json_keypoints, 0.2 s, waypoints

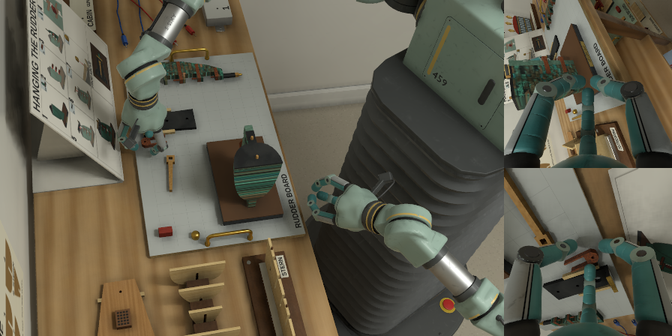R 546 -406 37, 0 -1 -100, 18 -98 1, 36, tips 0 -25 146, 21 12 146, -24 17 147. L 345 -61 101, 6 -83 -55, -73 34 -60, 9, tips 0 12 146, 11 -6 147, -11 -6 147. Base. Camera 975 382 1215, -41 -42 -81, -80 60 9
{"right": {"points": [546.4, -404.1, 156.6, 540.9, -377.9, 36.3, 550.9, -433.4, 37.0], "thumb": [0.0, -24.7, 146.1], "index": [21.4, 12.3, 146.1], "middle": [-23.6, 17.2, 146.9]}, "left": {"points": [337.4, 38.9, 166.4, 334.5, -56.3, 92.1, 355.2, -66.0, 109.2], "thumb": [0.0, 12.3, 146.3], "index": [10.6, -6.2, 146.5], "middle": [-10.7, -6.2, 146.5]}, "base": [0.0, 0.0, 0.000]}

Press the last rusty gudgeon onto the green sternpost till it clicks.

{"right": {"points": [544.2, -413.0, 160.4, 536.8, -387.9, 40.8, 545.5, -436.4, 40.2], "thumb": [0.0, -24.8, 146.1], "index": [20.7, 12.0, 145.6], "middle": [-17.6, 4.2, 145.9]}, "left": {"points": [339.0, 38.6, 165.9, 335.8, -56.5, 91.4, 356.9, -66.4, 108.7], "thumb": [0.0, 13.0, 146.3], "index": [10.4, -6.5, 146.5], "middle": [-10.4, -6.5, 146.5]}, "base": [0.0, 0.1, 0.000]}
